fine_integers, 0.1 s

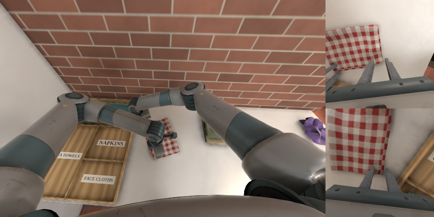R 591 74 815, 1 -8 -100, -19 98 -9, 39. L 368 -5 881, 0 0 -100, -98 -19 0, 41. Base. Head -7 51. Camera 130 -9 1578, 63 -7 -77, -11 -99 0
59118,7439,81455,-2972,31178,-1348,3918,36814,-544,88134,-24170,20009,20,4102,0,0,0,-1137,8838

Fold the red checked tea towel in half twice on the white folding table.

59000,7287,80753,-2974,31189,-1350,3518,36869,-505,88137,-24174,20013,35,4102,29,10,6,-1137,8838
